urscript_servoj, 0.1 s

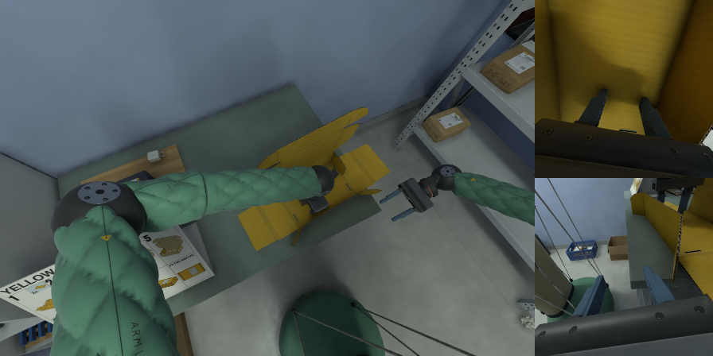R joints -16 52 -20 99 -59 65 -115, 434 -331 820, -3 94 -34, 99 7 11, 58. L joints 74 13 -122 97 66 -59 7, 575 -93 815, 0 1 -100, -100 -2 0, 50. Torso joints 915. Base. Camera 393 127 1655, 37 -14 -92, -43 -90 -3
servoj([-0.2724, 0.9051, -0.3457, 1.7269, -1.0220, 1.1271, -2.0154]) # right
rq_move(120) # right
servoj([1.2885, 0.2207, -2.1234, 1.6970, 1.1578, -1.0308, 0.1195]) # left
rq_move(138) # left
set_torso([0.915])
set_base([0.000, 0.000, 0.0000])

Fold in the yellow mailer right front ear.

servoj([-0.2622, 0.9048, -0.3515, 1.7251, -1.0275, 1.1298, -2.0089]) # right
servoj([1.2822, 0.2179, -2.1262, 1.6864, 1.1545, -1.0259, 0.1166]) # left
set_base([0.000, 0.000, 0.0001])
